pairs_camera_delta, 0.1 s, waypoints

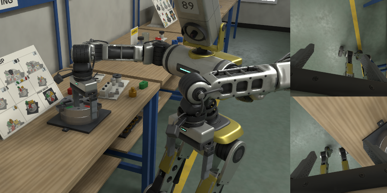R -217 46 1169, -2 90 43, -64 -34 69, 110. L 108 169 837, -2 90 43, -64 -34 69, 110. Base. Camera 725, 2 -90 -43

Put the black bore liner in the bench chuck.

R: position x=+0 y=+0 z=+0 | L: position x=+0 y=+0 z=+1 | base forward=+27 left=-3 turn_left=-10.3
